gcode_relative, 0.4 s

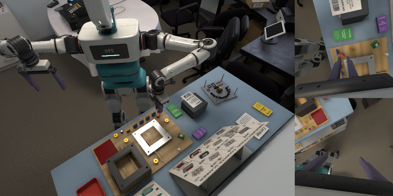R 330 -304 306, 0 -1 -100, -1 -100 1, 128. L 352 257 100, 0 1 -100, 85 53 0, 22. Base. Camera 929 248 930, -62 -6 -78, 0 100 -7

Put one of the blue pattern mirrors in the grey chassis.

T2 G91 G1 X45.9 Y-101.5 Z-4.8 A-0.2 B0.1 C2.6 S21.7
